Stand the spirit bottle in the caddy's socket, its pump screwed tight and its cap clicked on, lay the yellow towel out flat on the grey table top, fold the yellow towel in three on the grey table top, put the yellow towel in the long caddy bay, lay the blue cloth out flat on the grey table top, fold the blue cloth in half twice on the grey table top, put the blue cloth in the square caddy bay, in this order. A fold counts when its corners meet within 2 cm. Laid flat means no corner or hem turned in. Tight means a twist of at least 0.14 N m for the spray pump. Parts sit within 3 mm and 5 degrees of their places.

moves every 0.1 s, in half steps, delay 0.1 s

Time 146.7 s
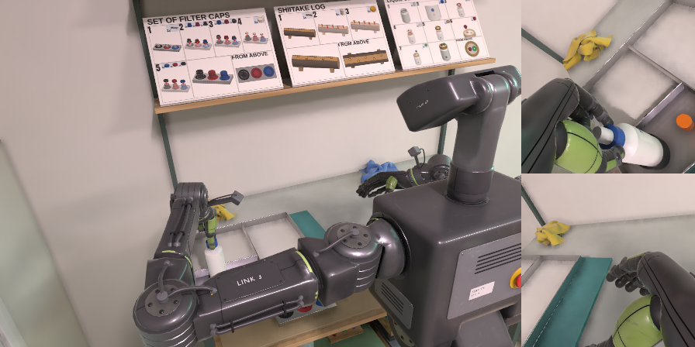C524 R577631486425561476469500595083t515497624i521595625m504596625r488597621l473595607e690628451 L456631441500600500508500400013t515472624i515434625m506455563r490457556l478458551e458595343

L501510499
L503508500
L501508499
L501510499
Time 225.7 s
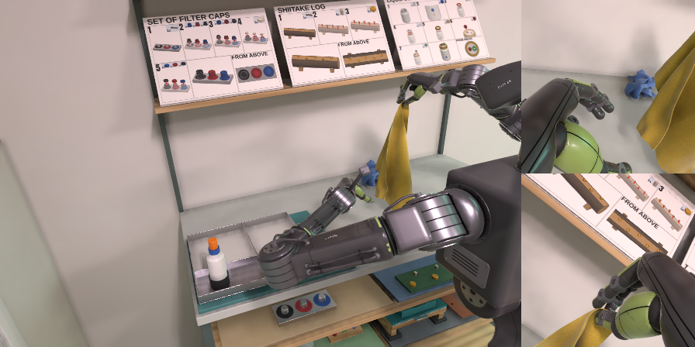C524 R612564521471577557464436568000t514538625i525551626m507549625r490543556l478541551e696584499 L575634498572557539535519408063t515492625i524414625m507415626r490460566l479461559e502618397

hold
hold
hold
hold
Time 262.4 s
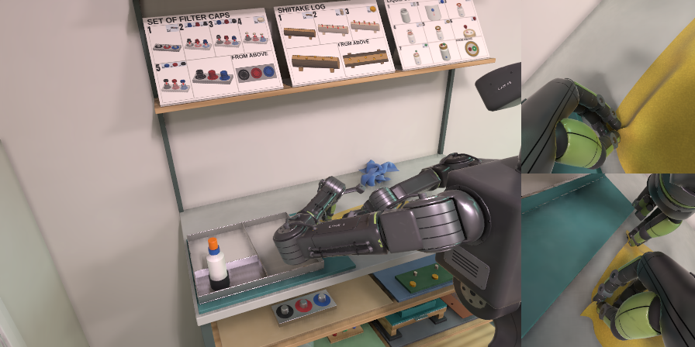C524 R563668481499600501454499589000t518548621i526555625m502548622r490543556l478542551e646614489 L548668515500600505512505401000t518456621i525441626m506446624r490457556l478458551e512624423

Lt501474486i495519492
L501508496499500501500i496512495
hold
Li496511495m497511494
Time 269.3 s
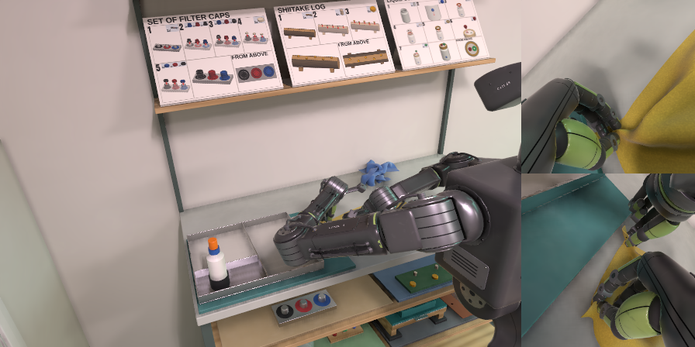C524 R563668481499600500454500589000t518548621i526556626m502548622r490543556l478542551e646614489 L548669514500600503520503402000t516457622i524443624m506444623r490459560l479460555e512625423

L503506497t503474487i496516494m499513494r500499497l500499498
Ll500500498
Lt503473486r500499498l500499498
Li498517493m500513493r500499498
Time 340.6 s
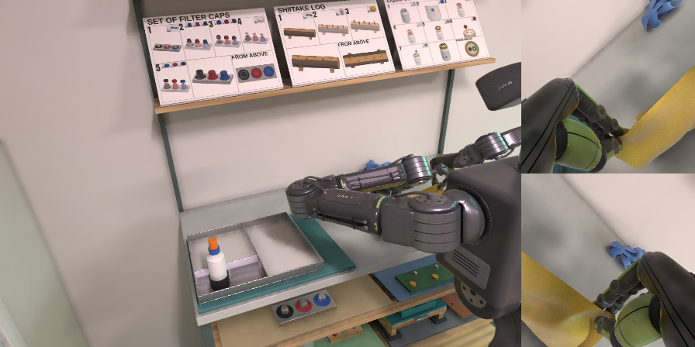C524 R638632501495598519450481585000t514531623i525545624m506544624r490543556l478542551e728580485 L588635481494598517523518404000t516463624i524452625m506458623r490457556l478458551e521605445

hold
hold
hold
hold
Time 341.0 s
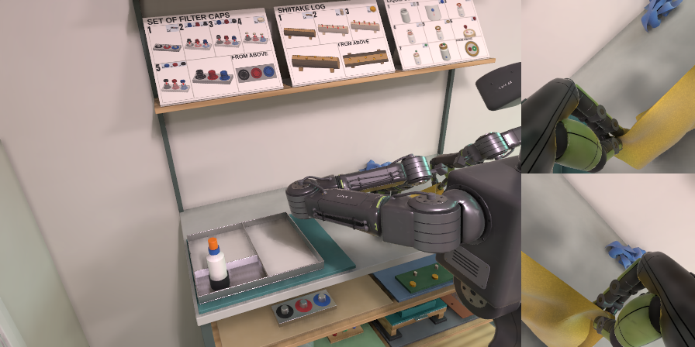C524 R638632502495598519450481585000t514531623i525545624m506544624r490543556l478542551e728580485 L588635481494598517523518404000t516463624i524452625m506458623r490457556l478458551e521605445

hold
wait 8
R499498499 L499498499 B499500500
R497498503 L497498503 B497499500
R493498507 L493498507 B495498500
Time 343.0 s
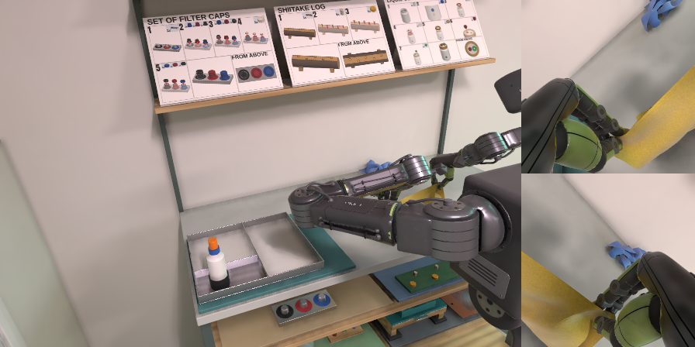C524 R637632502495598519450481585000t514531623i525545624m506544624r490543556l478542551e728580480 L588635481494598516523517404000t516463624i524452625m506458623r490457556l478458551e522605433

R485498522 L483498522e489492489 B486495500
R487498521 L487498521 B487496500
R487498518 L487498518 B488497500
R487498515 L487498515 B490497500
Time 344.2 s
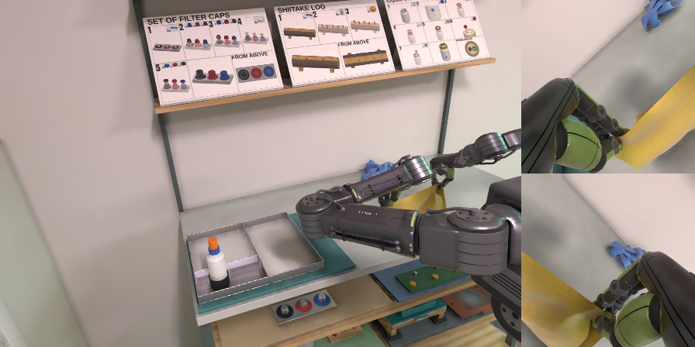C524 R637632502495598519450481585000t514531623i525545624m506544624r490543556l478542551e729580474 L588635481494598517523518404000t516463624i524452625m506458623r490457556l478458551e526604421

hold
hold
hold
hold
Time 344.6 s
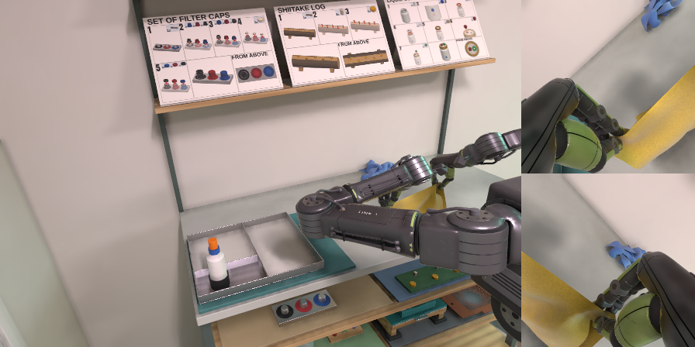C524 R638632501495598520450480585000t514531623i525545624m506544624r490543556l478542551e729580474 L588635481494598517523518404000t516463624i524452625m506458623r490457556l478458551e526604421

hold
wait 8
R503506486497500500500 L500500497
R508514473496500499500 L500504494499502499500
R513520465493502498500 L502508490497502497500
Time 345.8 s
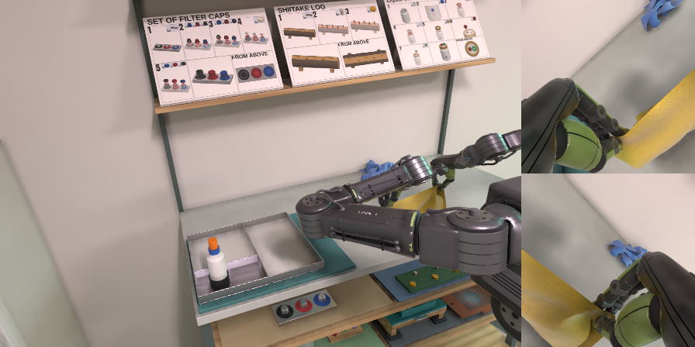C524 R638634500495598518450482585000t514531623i525545624m506545624r490543556l478542551e729581474 L588636481494598517523517404000t516463624i524452625m506458623r490457556l478458551e526604421

R515522458493504498500 L504510487496504499500
R515524455490506498500 L506514486493508498500
R513522456489510497500 L507518485492512497500
R509518463489512497500 L506516486490512496500
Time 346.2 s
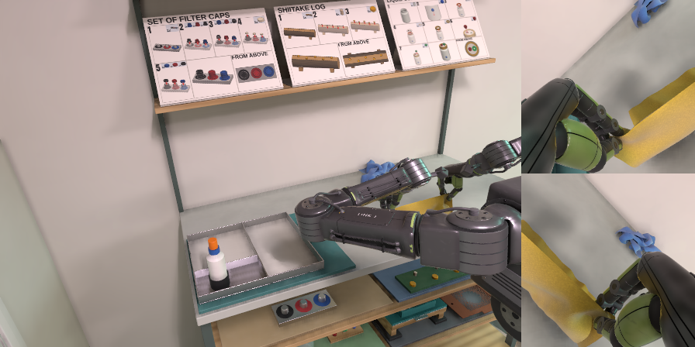C524 R641639491497599512454488588000t514531623i525545624m506545624r490543556l478542551e730583474 L589639478496599512519513403000t516463624i524452625m506458623r490457556l478458551e525605420

R505512470492510497500 L503514486492510497500
R502506482
hold
hold
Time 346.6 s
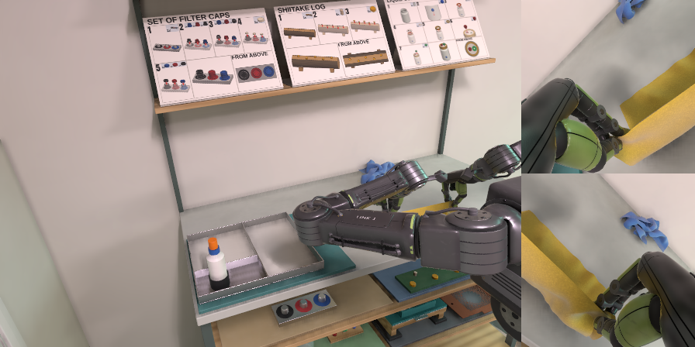C524 R642641486499600508458492591000t514531623i525545624m506545624r490543556l478542551e728583475 L590641476498600508513508401000t516463624i524452625m506458623r490457556l478458551e524606417

hold
hold
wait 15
R499500501497504500500 L499500504497502500500
R497502506496506499500 L496502510494504500500
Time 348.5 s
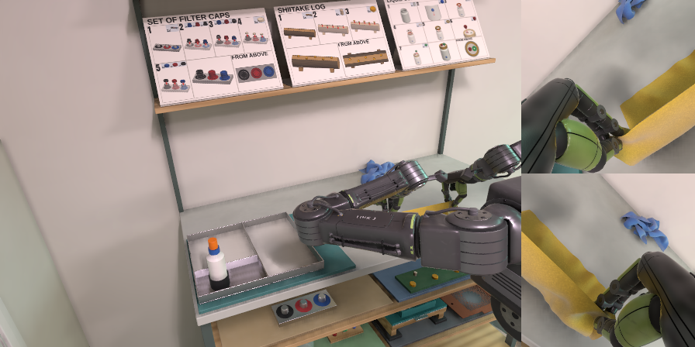C524 R642641486499600507459493591000t514531623i525545624m506545624r490543556l478542551e728583475 L590641476498600508513508401000t516463624i524452625m506458623r490457556l478458551e524606417

R496506510494504500500 L496506515494504500500
R496510513493502498500 L495508518493504498500
R500512517493502498500 L497512520493502498500
R498512518492502500500 L498512518493500498500
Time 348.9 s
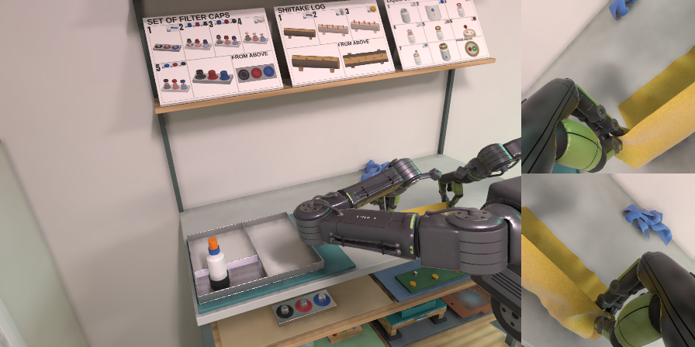C524 R641644489500600502461498592000t514531623i525545624m506545624r490543556l478542551e727584476 L589643480499600503510503401000t516463624i524452625m506458623r490457556l478458551e524606418

R500508517492500500500 L498510516493500498500
R498504513 L497506511494500500500
R498500507497500500500 L497500506497500500500
hold
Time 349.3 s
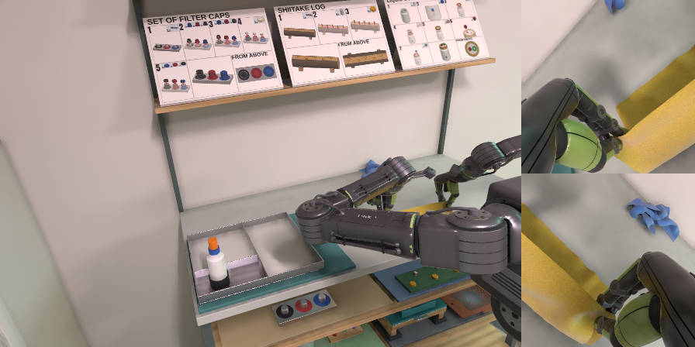C524 R641646492500600498462502592000t514531623i525545624m506545624r490543556l478542551e727585476 L588646483500600498510498401000t516463624i524452625m506458623r490457556l478458551e525607420

R500498497
L500498497
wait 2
R501498499
R503498497 L501500499
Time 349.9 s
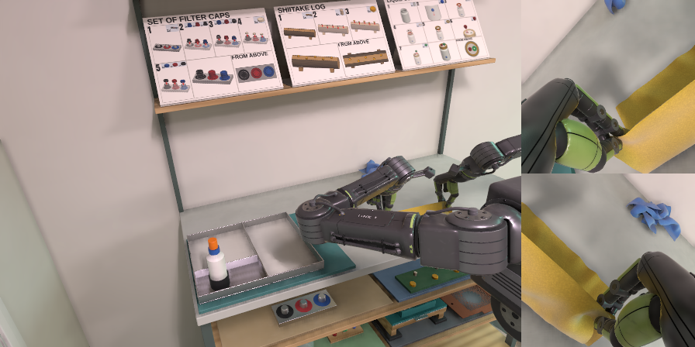C524 R641646492500600497462503592000t514531623i524545624m506545624r490543556l478542551e727585476 L588646483500600498510498401000t516463624i524452625m506458623r490457556l478458551e525607420

hold
hold
hold
L500498497
hold
hold
hold
hold
hold
hold
hold
hold
hold
Rt505530487
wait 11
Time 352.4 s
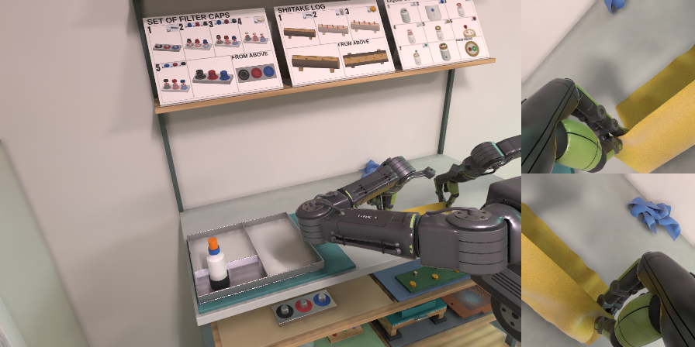C524 R641646492500600497462503592000t513531623i524544623m506545624r490543556l478542551e727585476 L588646483500600498510498401000t516463624i524452625m506458623r490457556l478458551e526607420

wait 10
Ri494488494
hold
hold
R497494497 L497494497
R496490496 L494490494
R494486497 L493486496500502500500
R492486500 L492488500
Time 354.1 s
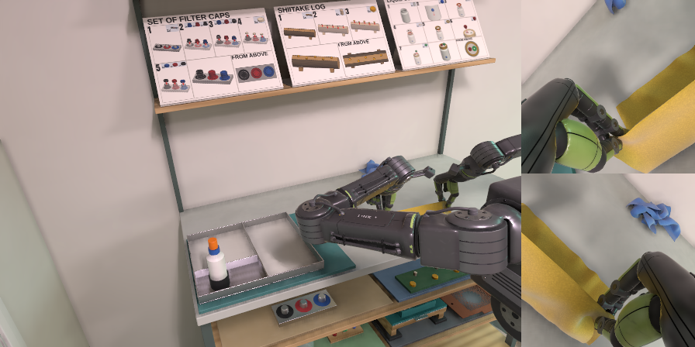C524 R641645492500600497462503592000t513531623i523544624m506545624r490543556l478542551e726585476 L588645483500600498510498401000t516463624i524452625m506458623r490457556l478458551e525607419

R493492507 L491492508499500499500
R496498513499500499500 L494498514
R498502516 L497502517497500500500
R498504516497500500500 L498506516497500500500
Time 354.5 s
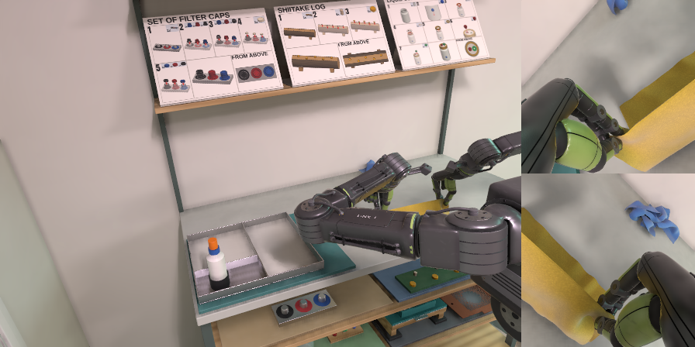C524 R639644493501600497462503592000t513531623i523544624m506545624r490543556l478542551e725584477 L586644485500600497510497401000t516463624i524452625m506458623r490457556l478458551e525606419

R498506516497500500500 L498506513497500500500
R498508513497500500500 L498508510
R500508508 L498508510
R500506506 L498506507499500499500
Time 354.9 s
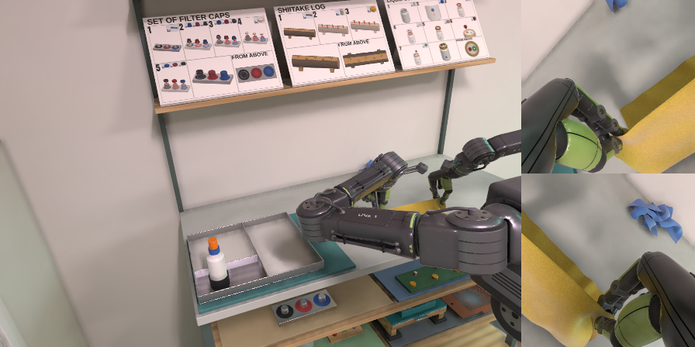C524 R638645497501600494462506592000t513531623i523544624m506545624r490543556l478542551e724585477 L586645488500600495510495401000t516463624i524452625m506458623r490457556l478458551e526607421

hold
hold
hold
hold
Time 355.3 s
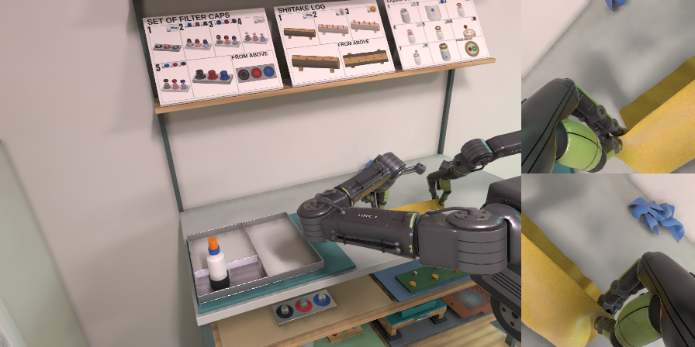C524 R638646498501600494462506592000t513531623i523544624m506545624r490543556l478542551e724585477 L586646489501600494510494401000t516463624i524452625m506458623r490457556l478458551e527607421

hold
hold
hold
hold
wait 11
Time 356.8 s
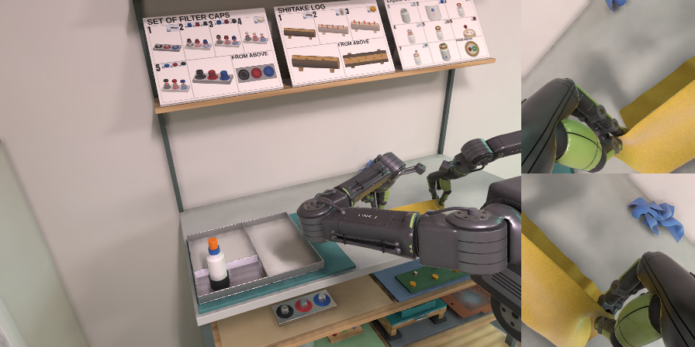C524 R638646498501600494462506592000t513531623i523544624m506545624r490543556l478542551e724585477 L586646489501600494510494401000t516463624i524452625m506458623r490457556l478458551e527607421

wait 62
Ri495487493
hold
hold
hold
hold
hold
hold
hold
hold
hold
hold
hold
hold
hold
hold
hold
hold
hold
hold
hold
hold
hold
hold
hold
hold
hold
R499502499e496494501 L500498503
R499504499 L500496506
R500506500 L498496507
R501508499 L498496507
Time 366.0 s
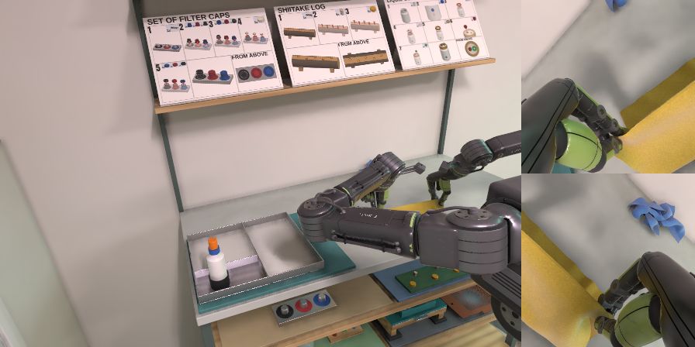C524 R638647498501600494462506592000t513532623i523544624m506545624r490543556l478542551e724584477 L586646490501600494510494401000t516463624i524452625m506458623r490457556l478458551e527607421

R500506497 L500496508
R500504497 L500496508
hold
hold
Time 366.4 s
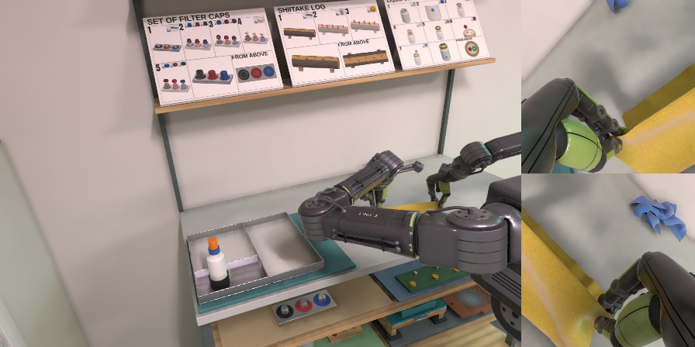C524 R638649498501600494462506592000t513532623i523544624m506545624r490543556l478542551e723586478 L585646492501600494510494401000t516463624i524452625m506458623r490457556l478458551e528607422

hold
hold
hold
hold
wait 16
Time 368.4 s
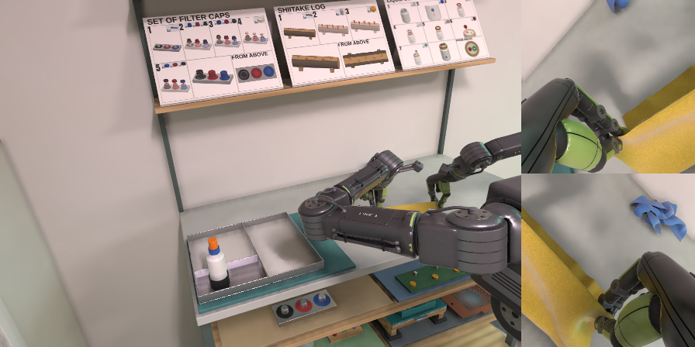C524 R638649498501600494462506592000t513532623i523544624m506545624r490543556l478542551e723586478 L585646492501600494510494401000t516463624i524452625m506458623r490457556l478458551e528607422

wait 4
L500496497
R501486499503498500500 L500488494504498501500
R500474500507496502500 L500478492507498502500e494486497
R499460504510496502500 L500468486511496503500
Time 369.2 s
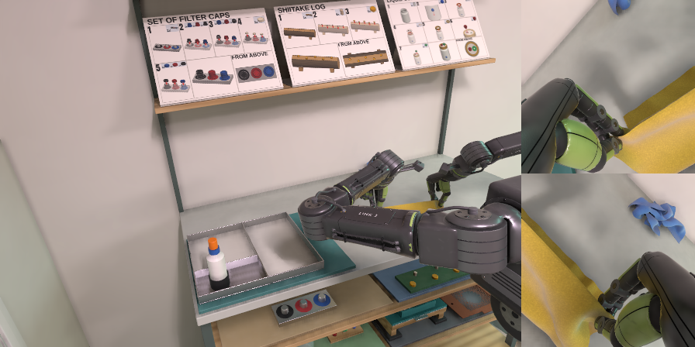C524 R638647498501600496461504592000t513532623i523544624m506545624r490543556l478542551e724585477 L585644492500600496511496401000t516463624i524452625m506458623r490457556l478458551e527606422

R497452506513494502500 L500458483514494503500
R496442507517494503500 L499450484515494504500
R494438506517494503500 L500446486515494504500
R496434504517492503500 L500442489517494503500
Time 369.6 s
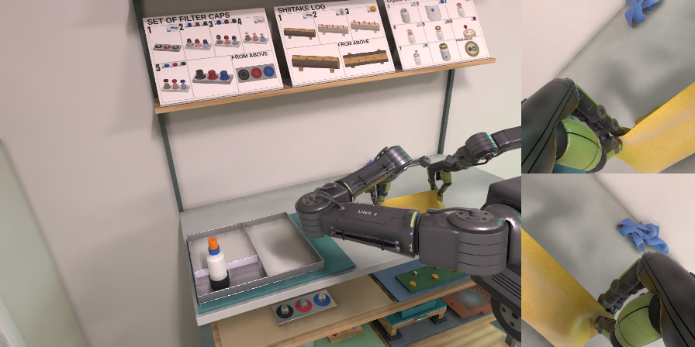C524 R637636500499600506458494590000t513532623i523544624m506545624r490543556l478542551e725582476 L585635489498600506514507401000t516463624i524452625m506458623r490457556l478458551e526603421

R499434504517492506500 L500440494518494505500
R499434504517494506500 L501436496517494506500
R500434503515496504500 L504434493515494504500
R499434504517496503500e509472489 L502432493515496504500e501466504
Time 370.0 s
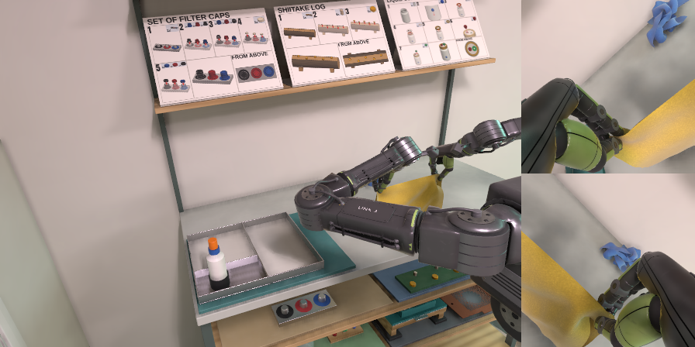C524 R636622502495598518453481587000t513532623i523544624m506545624r490543556l478542551e728577474 L585622489494598519519520404000t516463624i524452625m506458622r490457556l478458551e525598421

R497438506518494505500 L499436496515496504500
R493444515517494506500 L494444506517496506500
R490456530515496504500 L493456518515496504500
R488488539 L488488537510496502500
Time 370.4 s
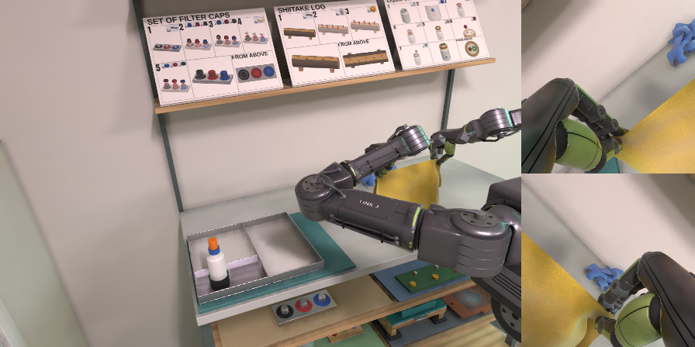C524 R635610505491595530451469582000t513532623i523544624m506545624r490543556l478542551e729572472 L584610490490595531520532408000t516463624i524452625m506458622r490457556l478458551e526592422

R488520545 L485520545503498500500
R487538546497500500500 L485538548497500500500
R487538546496498499500 L485540548496500499500
R487542544494500500500 L485542545496500499500e507516507
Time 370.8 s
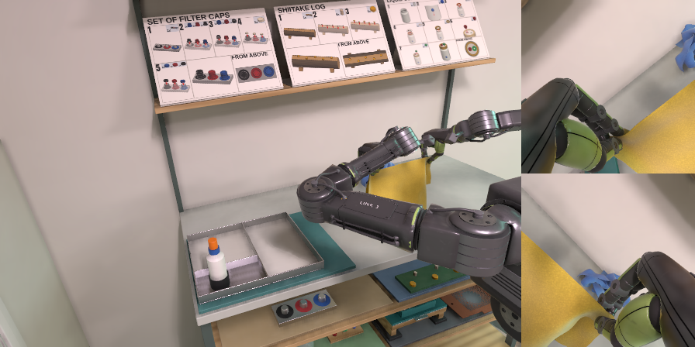C524 R632614516491595531451469581000t513532623i523544624m506545624r490543556l478542551e727575474 L581614500489594531522533408000t516463624i524452625m506458622r490457556l478458551e527594423

R485544542494500500500 L482542542496500499500
R485542542496500499500 L484542541496500499500
R485542542496500499500 L485544542496500499500
R487542544496500499500 L485542542496500499500
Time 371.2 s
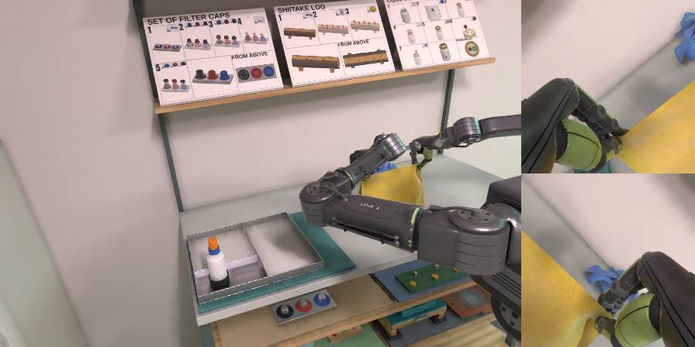C524 R629624525492596527450473582000t513532623i523544624m506545624r490543556l478542551e722579477 L578624510490596527522529407000t516463624i524452625m506458622r490457556l478458551e529598425

R487540544496500499500 L484540541494500497500
R487540544496500499500 L485538542494500497500
R484538544496500499500 L487538544496500499500
R487532544496500499500 L488534542
